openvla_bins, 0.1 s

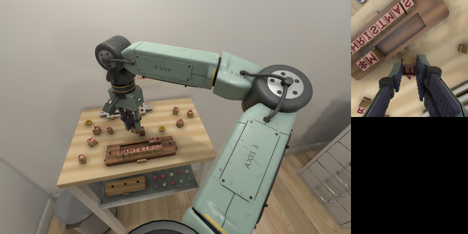R -145 26 549, 0 73 68, -91 -28 31, 21. Base. Camera 475, 0 -73 -68

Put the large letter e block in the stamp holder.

130 130 126 129 137 137 38 128 128 128
